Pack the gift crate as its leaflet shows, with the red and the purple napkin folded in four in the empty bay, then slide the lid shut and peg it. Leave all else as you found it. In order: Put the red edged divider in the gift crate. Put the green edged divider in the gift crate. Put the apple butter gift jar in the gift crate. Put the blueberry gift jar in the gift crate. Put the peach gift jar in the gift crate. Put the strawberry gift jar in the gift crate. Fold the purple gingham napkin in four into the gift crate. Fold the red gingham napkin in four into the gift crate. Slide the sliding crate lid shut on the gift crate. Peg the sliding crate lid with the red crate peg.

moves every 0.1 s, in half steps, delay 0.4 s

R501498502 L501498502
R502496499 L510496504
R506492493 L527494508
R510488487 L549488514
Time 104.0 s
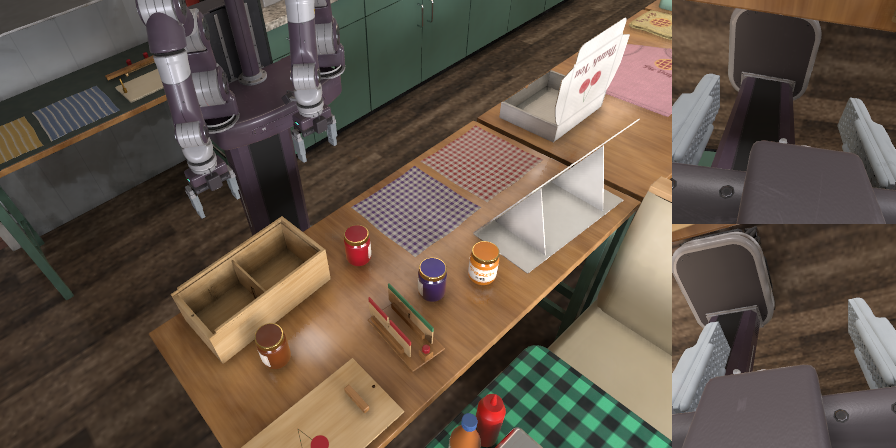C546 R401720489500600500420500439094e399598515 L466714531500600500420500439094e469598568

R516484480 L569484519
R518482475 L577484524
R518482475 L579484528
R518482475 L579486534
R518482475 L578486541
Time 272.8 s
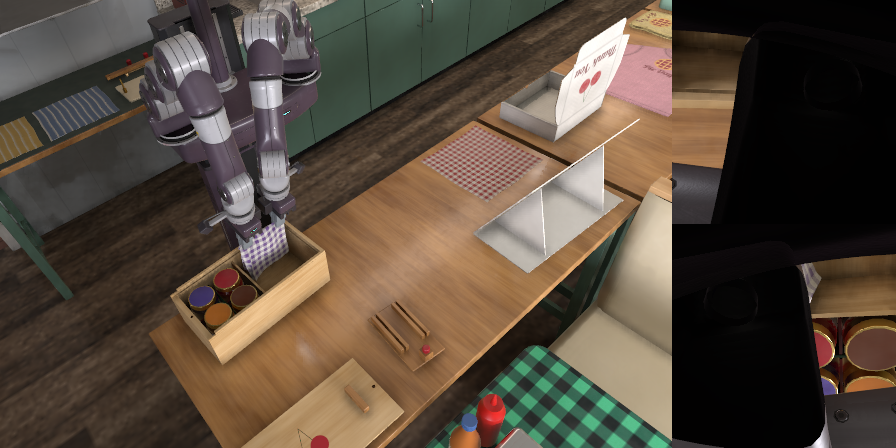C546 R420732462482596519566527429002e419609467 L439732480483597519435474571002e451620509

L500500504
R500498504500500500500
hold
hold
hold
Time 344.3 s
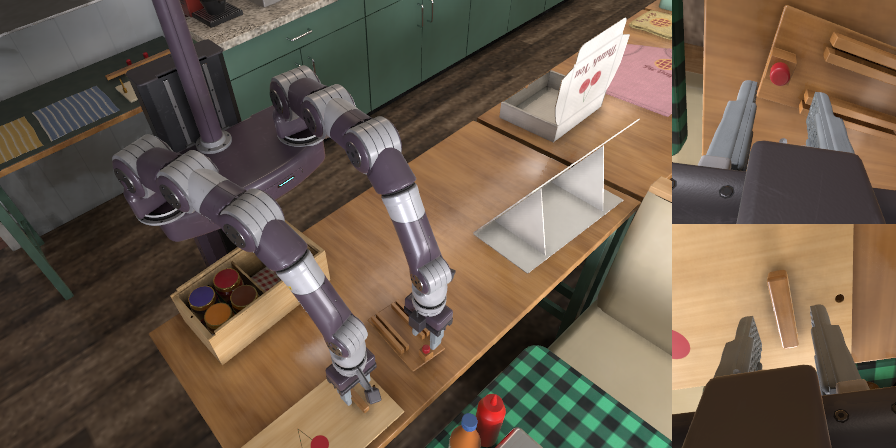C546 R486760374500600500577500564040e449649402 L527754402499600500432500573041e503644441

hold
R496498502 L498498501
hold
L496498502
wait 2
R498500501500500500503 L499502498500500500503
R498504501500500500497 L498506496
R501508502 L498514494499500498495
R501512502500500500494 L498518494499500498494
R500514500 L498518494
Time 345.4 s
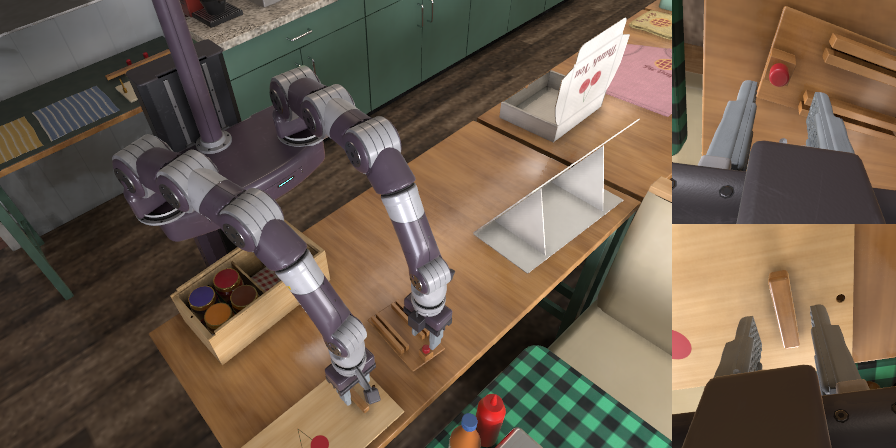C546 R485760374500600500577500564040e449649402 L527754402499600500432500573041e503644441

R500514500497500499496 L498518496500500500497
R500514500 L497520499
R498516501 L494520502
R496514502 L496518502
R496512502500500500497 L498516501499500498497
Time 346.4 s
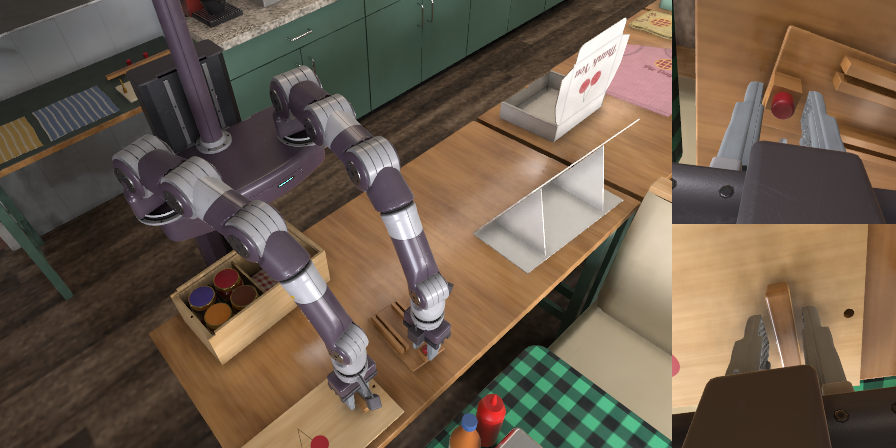C546 R486768374500600500577500564029e449658402 L527764400500600500432500573032e502655440

R498498501
R498498501500500500489 L497498503500502500489
R498500501
hold
hold
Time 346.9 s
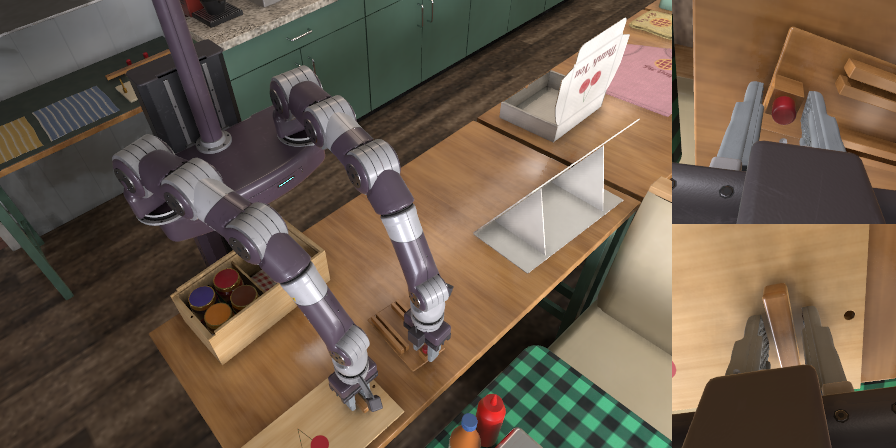C546 R486768374500600500577500564029e450658402 L527766400500600500432500573032e503656440

R496498502500500500482 L498498501500498500490
L498498501500498500490
L499498503500500500490
hold
hold
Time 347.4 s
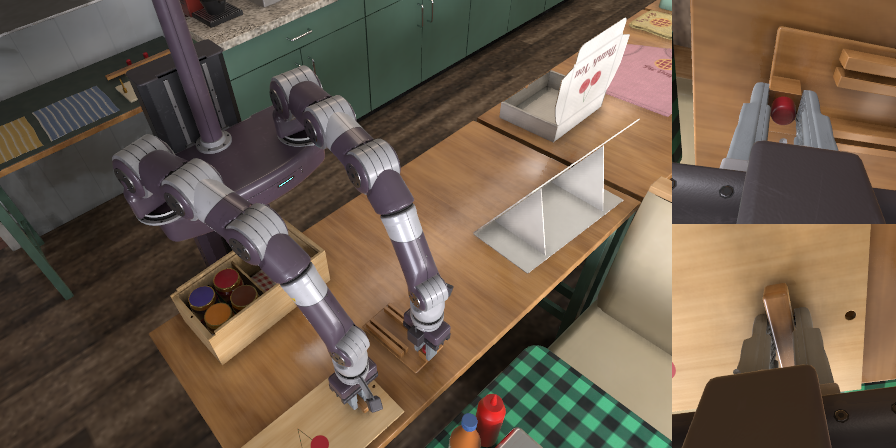C546 R486768374500600500577500564015e449658402 L527766400500600500432500573023e503656440

hold
L496498502500504500500
L496498502500506500500
L498498501500510500500
L499498503500514500500
L499498503500514500500
L498498501500512500500
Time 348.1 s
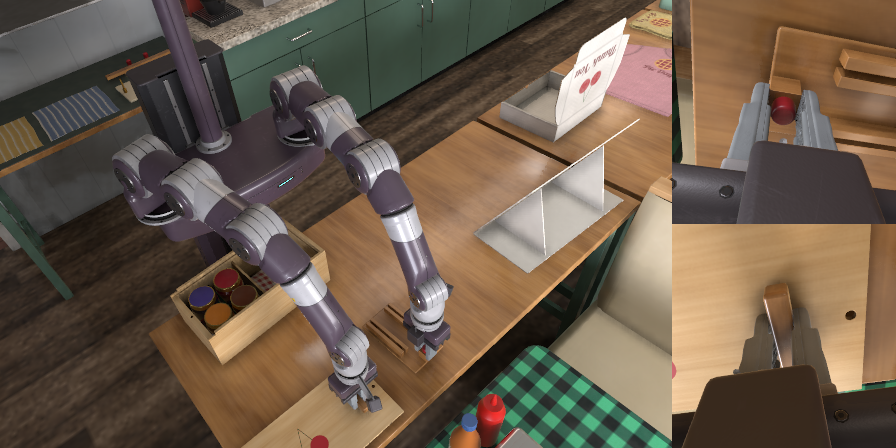C546 R486768374500600500577500564015e449658402 L527766400500600500433500574023e503656440

L498498501500508500500
L499496503500506500500
hold
hold
hold
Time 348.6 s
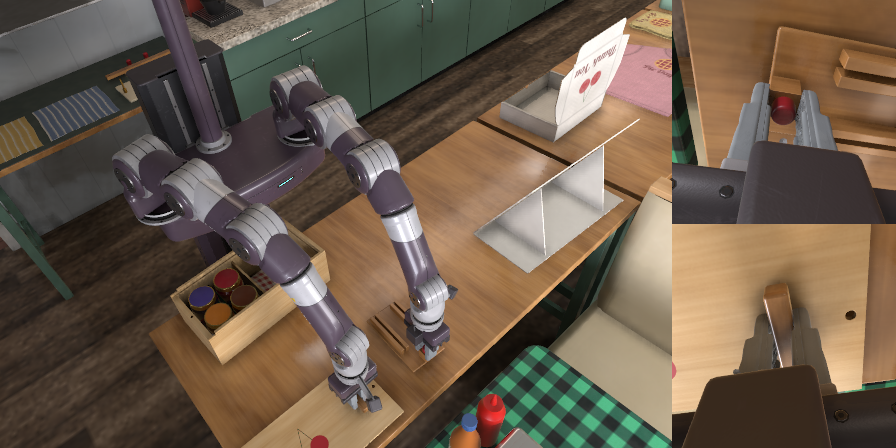C546 R486768374500600500577500564015e449658402 L527766400500600500442500582023e503656440

L498498501500500500515
L498498501500500500506
hold
hold
hold
hold
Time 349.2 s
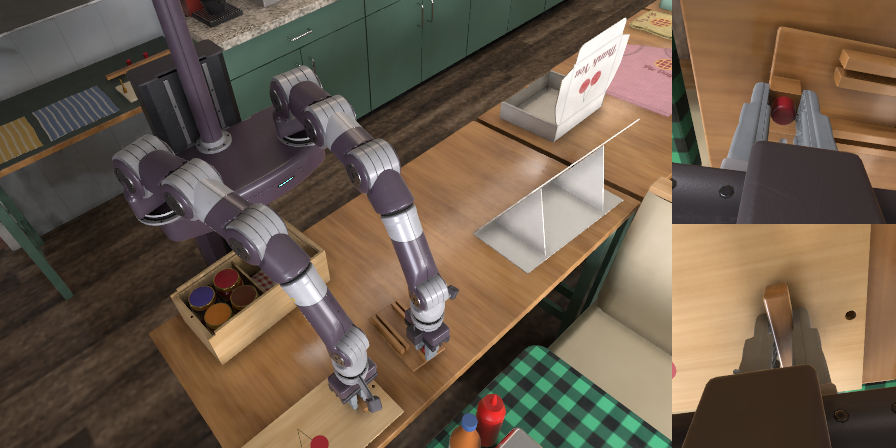C546 R486768374500600500577500564015e449658402 L527766400500600500443500582038e503656440

L499494503
L499492503
L497492503
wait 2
L498498501500500500471
hold
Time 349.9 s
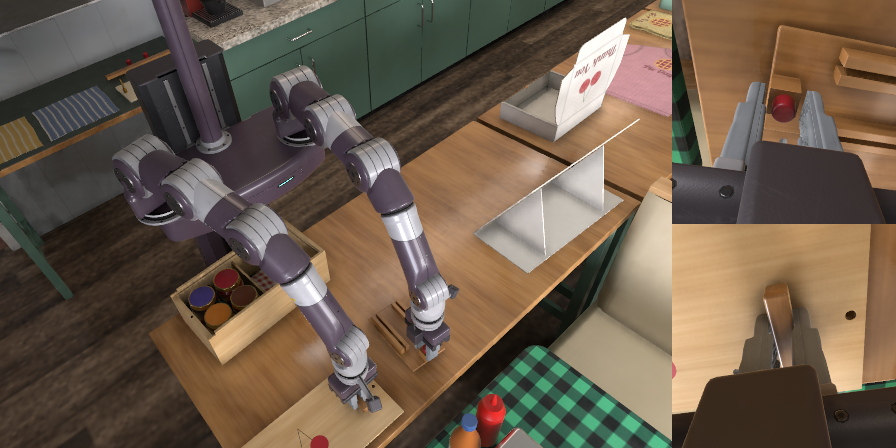C546 R486768374500600500577500564015e449658402 L527765401500600500443500582029e503655440

hold
hold
hold
hold
hold
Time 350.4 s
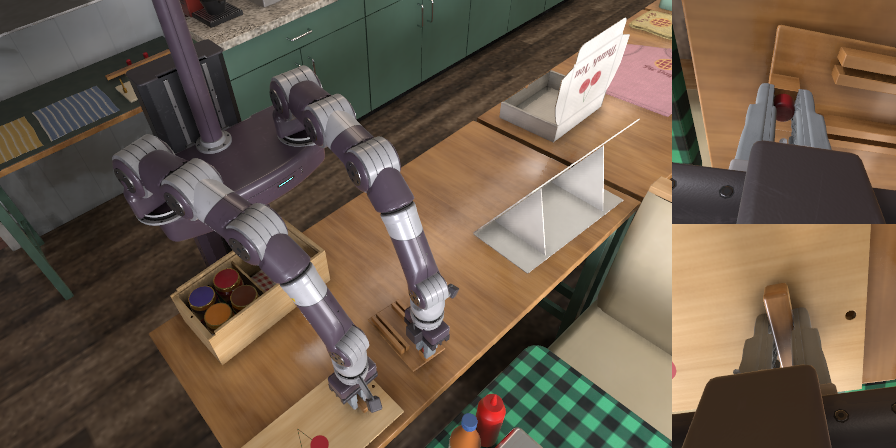C546 R486768374500600500577500564015e449658402 L527765401500600500443500582016e503655440

hold
R501494502 L498494501
R501488502 L498488501
R498482501 L497484503
R496480502 L497480503
R496476502 L497478503
R496474502 L500476504
R496476500 L499478503
R498478501 L500478500
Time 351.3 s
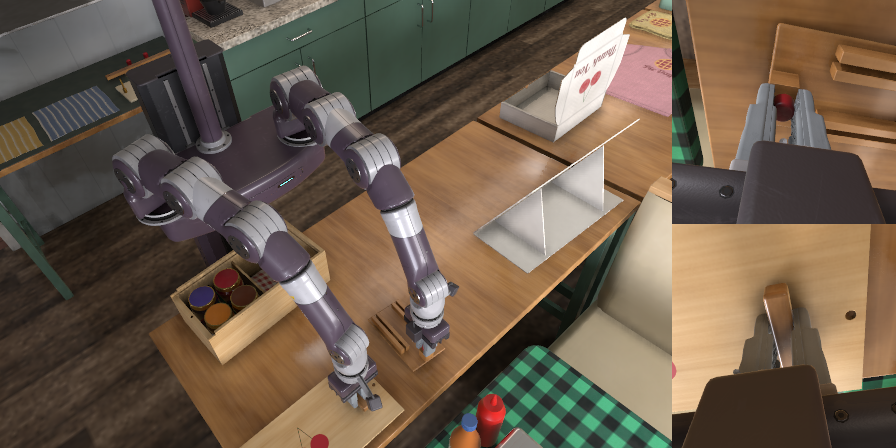C546 R486766374500600500577500564015e449655402 L527762401500600500443500582016e503651440

R499478503 L499480498
R497478503 L497480499
R498478501 L496480502
R499480503 L499480503
R501484502 L500484500
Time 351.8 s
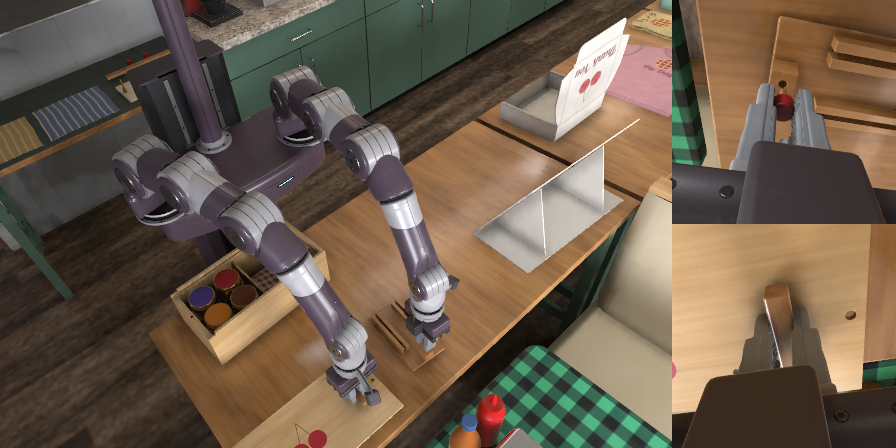C546 R486760374500600500577500564015e449650402 L527756401500600500443500582016e503646440

R500490500 L498490501
R498494501
hold
hold
R498488501 L499490503500498500500
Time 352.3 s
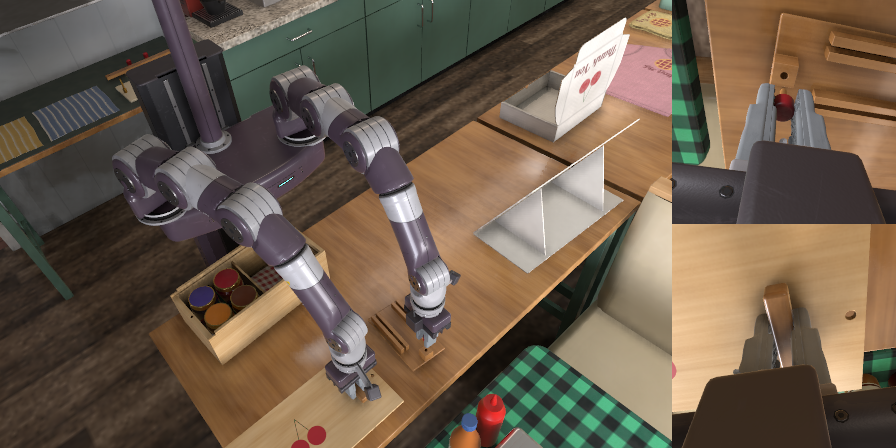C546 R486756374500600500577500564015e449646402 L527752400500600500443500582016e502643441

R498478501498502501500 L500480504
R496466500 L495468504500496500500
R492456501 L489460505500492500500
R490452502500502500500 L485458506502492499500
R491454504 L484460509502494499500
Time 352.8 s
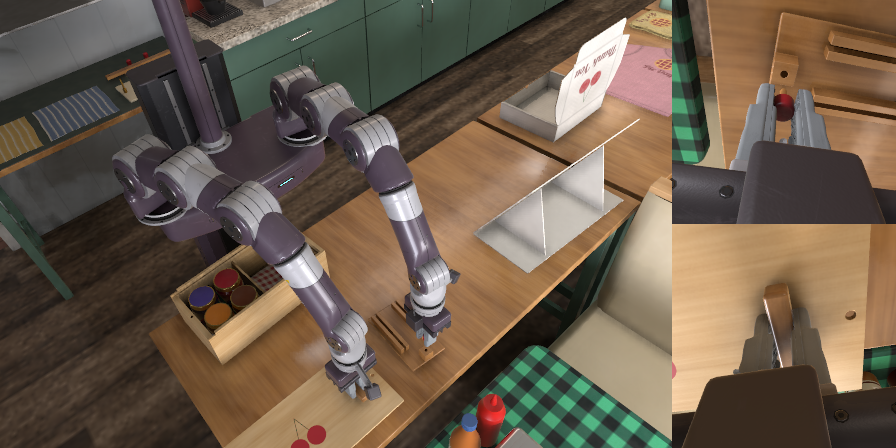C546 R486754373500600500577500564015e449645402 L527751400500600500443500582016e502642441

R493454505501502502500 L485460511500492500500
R492456506499504503500 L484462513501492502500
R484458504498506501500 L480464515501494502500
R480458504500506500500 L477464516500494500500
R478462505501506502500 L472470516500494500500
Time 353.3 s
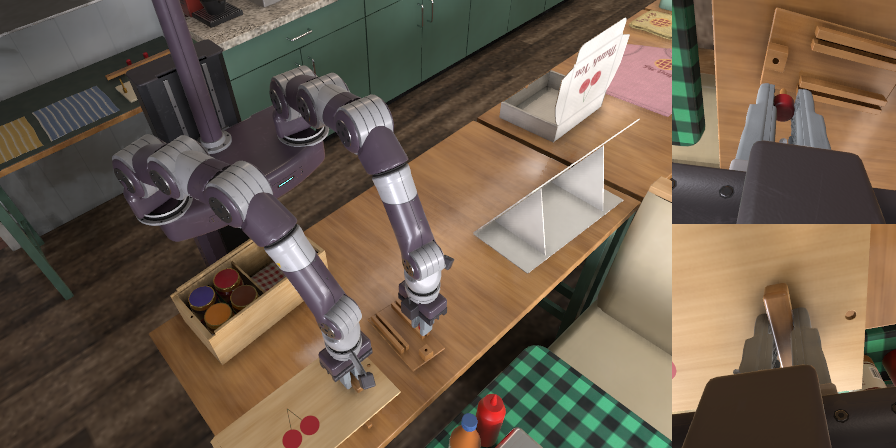C546 R484742374500600500578500562015e447633404 L523740402501600500437501578016e500630442

R477468507501506502500 L471476514
R483476505 L474482511503498501500
R487484501498502501500 L482490510
L492496506500498500500
R498494501
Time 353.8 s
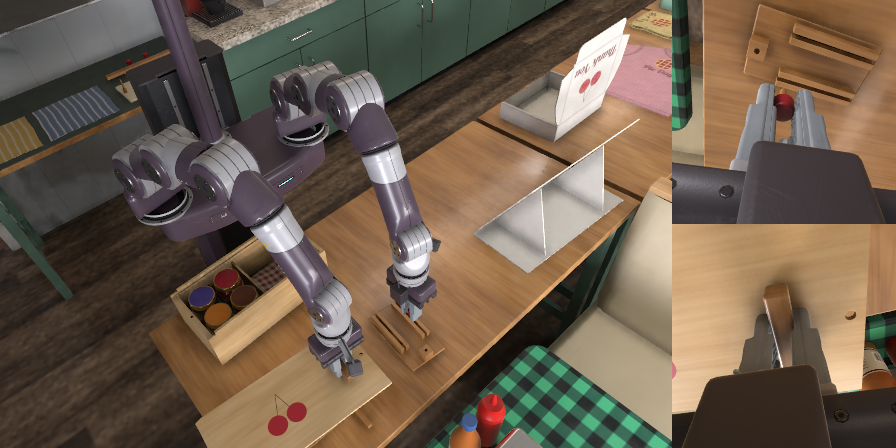C546 R479732375500600500582500557015e443622405 L517731406501600500433501574016e496620445

R499496503
hold
hold
B493500500
B481500500
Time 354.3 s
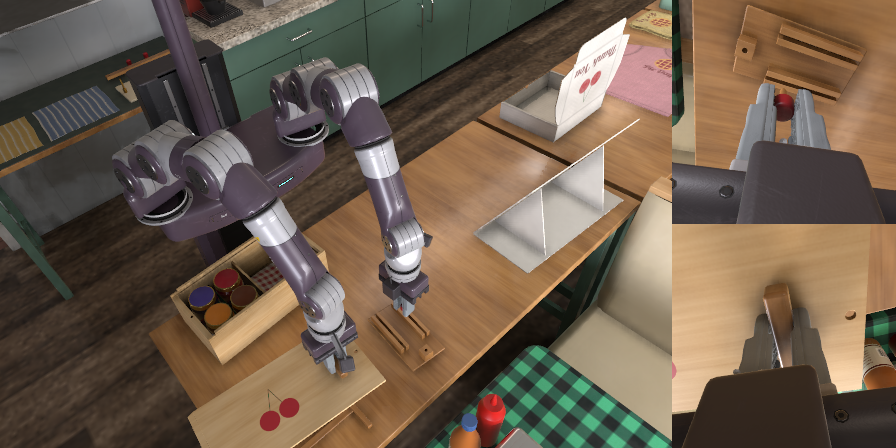C546 R478730375500600499583500556015e442620405 L515730407500600500432500573016e495618445

B468500500
B457500500
B448500500
B442500500
B439500500
B439500500
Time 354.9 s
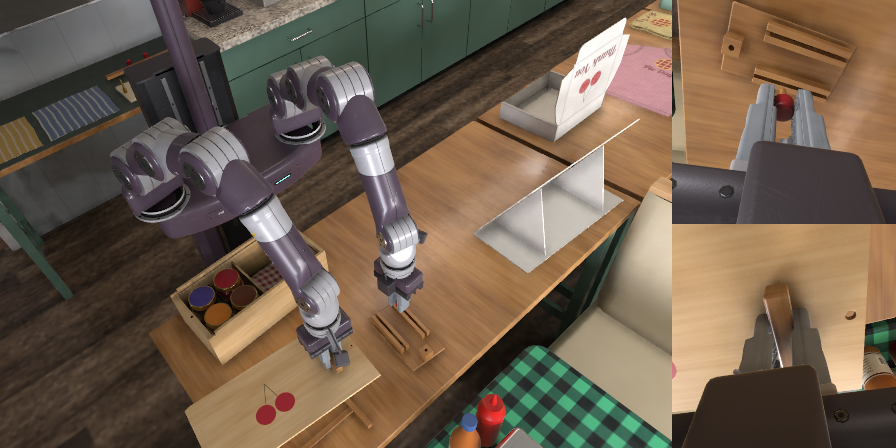C546 R472730383500600500582500557015e434619416 L509731414500600501432500573016e487617456

B442500500
B447500500
B456500500
B466500500
B478500500
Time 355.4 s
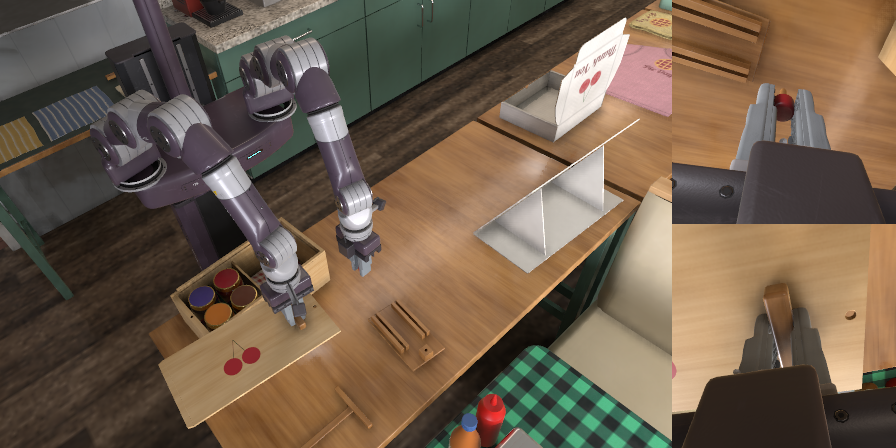C546 R454730407500600499582500557015e418620436 L491730438500600500432500573016e471618476

R502500495501500502500 B491499500
B498492500
B499478500
R495500498 B498463500
B497453500
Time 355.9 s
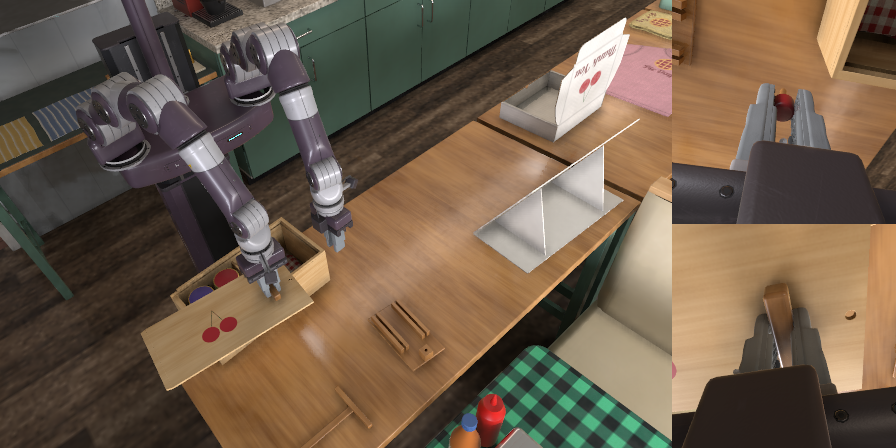C546 R440730425500600499582500557015e404621454 L477730456501600500432500573016e457619494

B496446500
B496445500
B496450500
B497458500
B498472500
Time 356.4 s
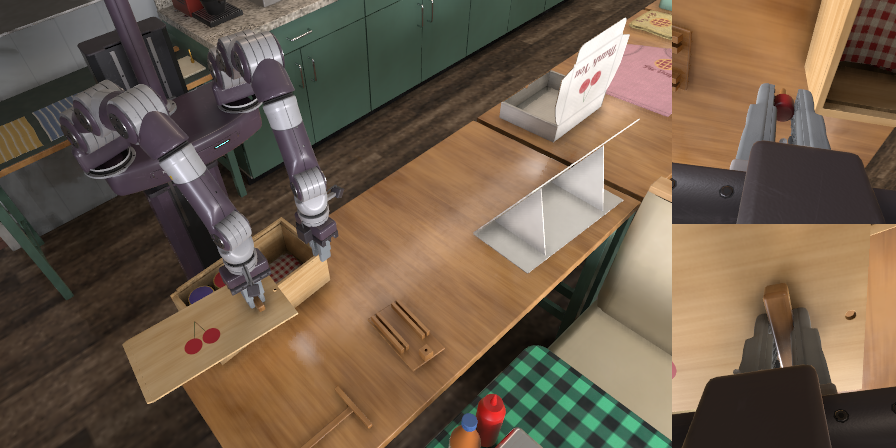C546 R429730416500600500582500557015e392620446 L466730447500600500432500573016e445618486

B499487500
hold
hold
hold
hold
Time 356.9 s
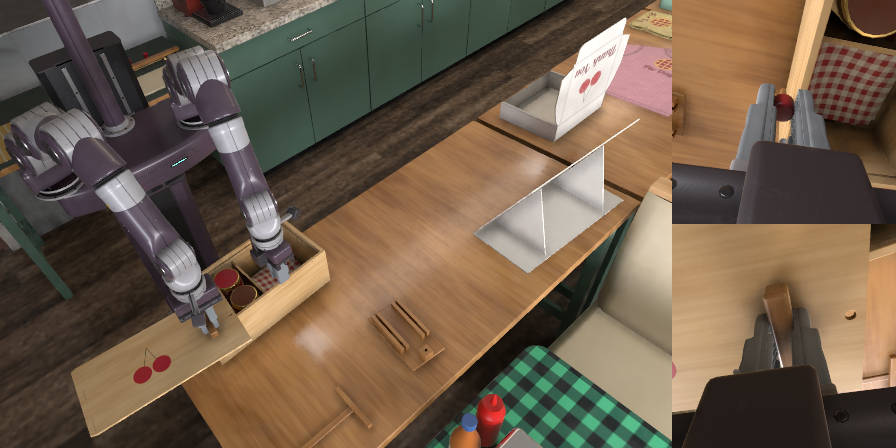C546 R406730401500600500583499556015e371620432 L443730433501600501432500573016e424618472

hold
hold
hold
hold
R495498498498506501500
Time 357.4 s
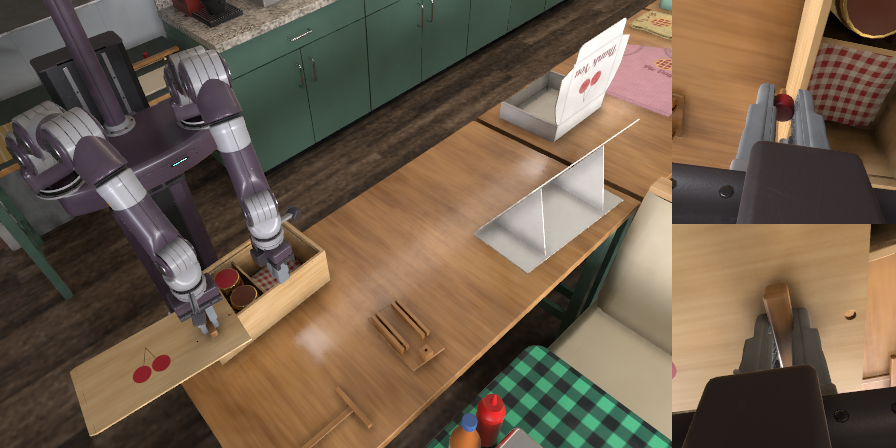C546 R407730402500600500582500557015e371620432 L444730434500600500432500573016e424618472

R487498490498512501500
R479498481500518500500
R473498477500522500500
R472498475498526501500
R472496475499526503500
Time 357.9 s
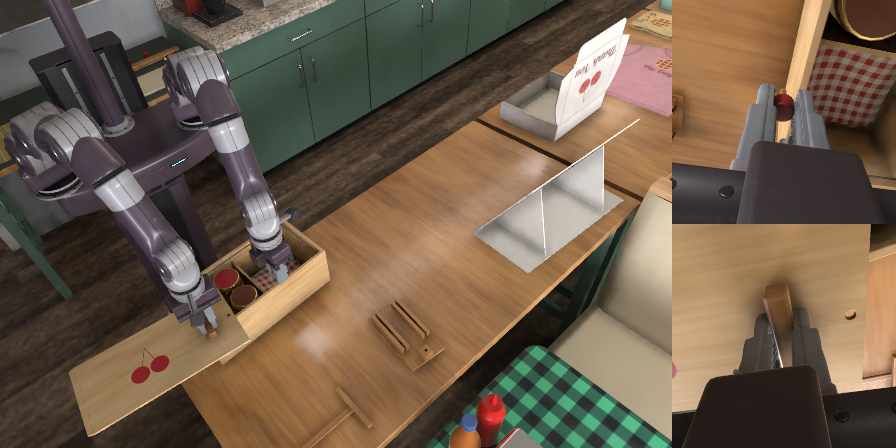C546 R406730401500600499584500554015e370620431 L444730434500600500432500573016e424618472

R472498475501526502500
R474498474498526501500
R475498476498526501500
R474498479498526501500
R473496481498526501500
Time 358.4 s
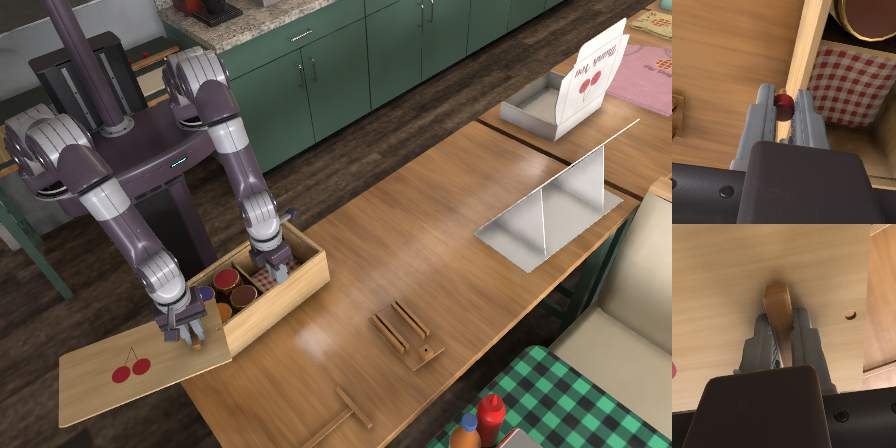C546 R400730394500600500594500533015e366620427 L444730433500600500432500573016e424618472

R470494480499526503500
R470494480501526502500
R470496480500526500500
R473498481498526501500
R473498481499526503500
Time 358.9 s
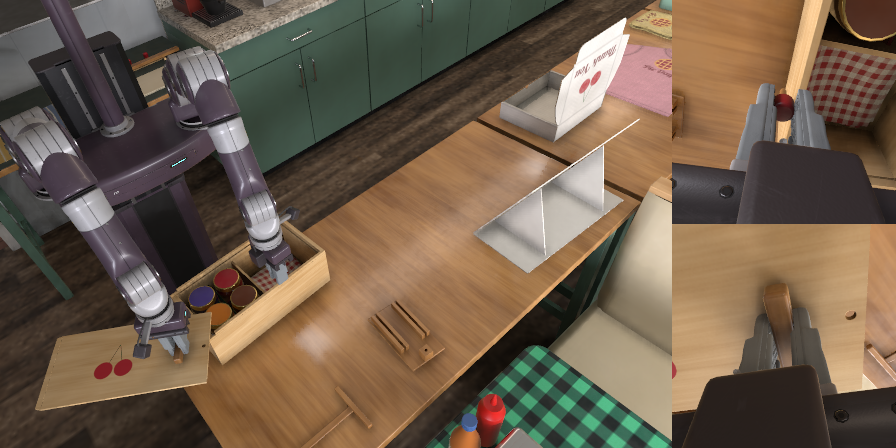C546 R393730388500600499599500510015e363620424 L444730433500600500432500573016e424618472

R473496481501526502500
R471496482500526500500
R470498485498526501500
R470498486499526503500
R471496488501526502500
